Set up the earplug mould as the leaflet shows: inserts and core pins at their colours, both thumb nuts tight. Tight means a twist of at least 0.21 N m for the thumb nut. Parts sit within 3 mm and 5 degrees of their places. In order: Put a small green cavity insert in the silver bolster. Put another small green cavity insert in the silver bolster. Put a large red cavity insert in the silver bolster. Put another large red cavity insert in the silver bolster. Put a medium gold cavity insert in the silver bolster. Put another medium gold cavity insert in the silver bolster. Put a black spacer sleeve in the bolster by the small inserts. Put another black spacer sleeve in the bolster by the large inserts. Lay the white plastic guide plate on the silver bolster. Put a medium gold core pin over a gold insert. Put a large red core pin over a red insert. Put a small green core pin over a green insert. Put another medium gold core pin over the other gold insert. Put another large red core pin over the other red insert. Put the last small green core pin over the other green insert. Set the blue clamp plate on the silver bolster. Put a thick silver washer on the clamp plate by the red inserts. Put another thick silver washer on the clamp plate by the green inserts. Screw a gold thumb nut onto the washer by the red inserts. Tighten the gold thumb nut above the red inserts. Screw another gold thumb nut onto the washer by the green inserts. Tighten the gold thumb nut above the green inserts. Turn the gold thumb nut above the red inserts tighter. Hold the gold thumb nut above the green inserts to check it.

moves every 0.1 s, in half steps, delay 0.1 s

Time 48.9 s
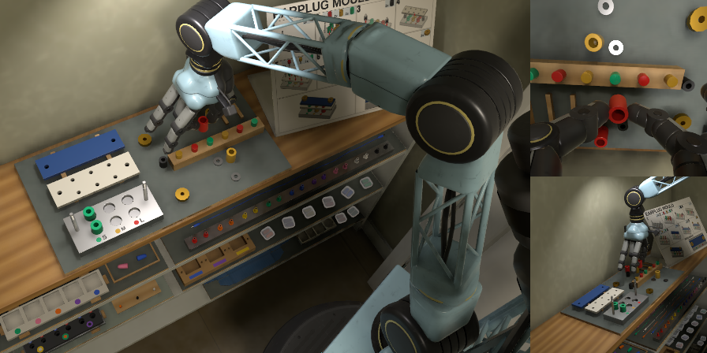C560 R498754428500600500413500451016t500479675i530595676m500518678r470607671e583642362

R478482451500530500500
R479482450500530500500
R479480450498530499500
R480482452498530499500
R477482453500530500500
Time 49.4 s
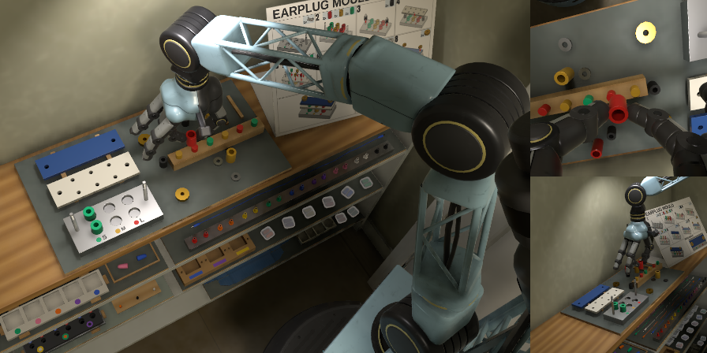C560 R492749414500600500402500478016t500479675i530594676m500518678r470608671e583641355

R479484454500530500500
R478486459500530500500
R477488460499530502500
R477488458499530502500
R478488459498530499500
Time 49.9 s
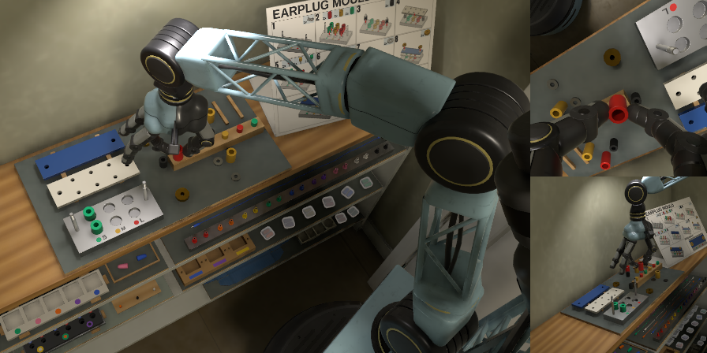C560 R486745403500600500400500507016t500479675i530594676m500518678r470608671e582640350

R477488460498530499500
R477488460500530500500
R478488459500528500500
R471490459499528502500
R461496457501530503500
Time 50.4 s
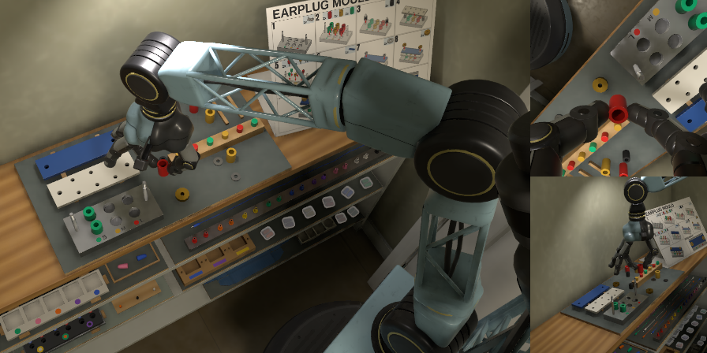C560 R479742391500600500406500534016t500479675i530594676m500518678r470608671e581639347

R452500452501530503500
R448504451502530504500
R458520462502522504500
R476546478501510503500
R490558494
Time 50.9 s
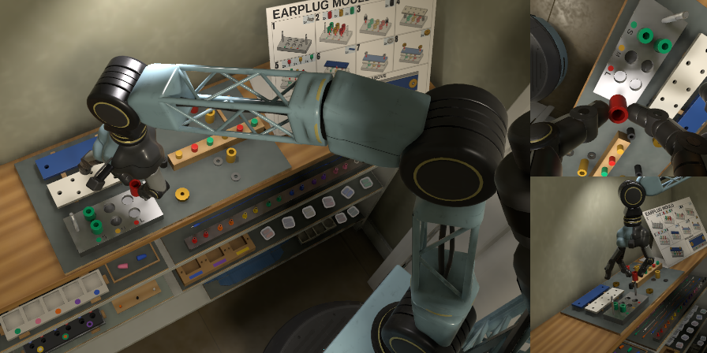C560 R467745380498600502417497556016t500479675i530594676m500518678r470608671e574641347

R498554499
R502546501
R502542501
R502538501e493506515
R500528500
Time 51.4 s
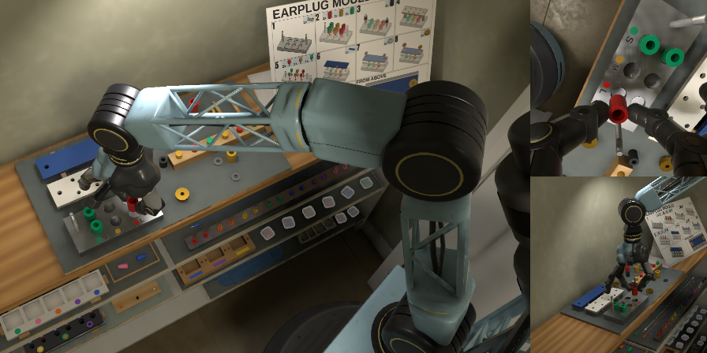C560 R467758380498600501417497556016t500479675i530594676m500518678r470608671e570643350

R502516501
R500506500
hold
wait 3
R500502500
R499502502
